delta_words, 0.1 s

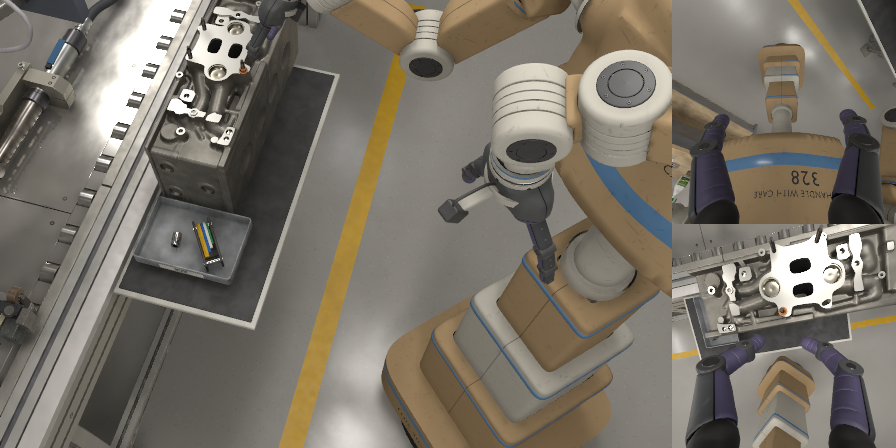R -109 939 853, -32 95 8, 46 8 88, 42, tips 0 -31 146, 0 28 146. L 211 700 372, 16 98 9, -50 0 86, 126, tips 0 75 146, 0 -74 147. Camera 2117, 2 88 47, 100 -2 0

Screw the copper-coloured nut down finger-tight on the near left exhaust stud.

R right 13 up 9 near 2 tipaway 1 tipleft 3 open 17t500493500i500510500 L left 2 down 1 tipaway 0
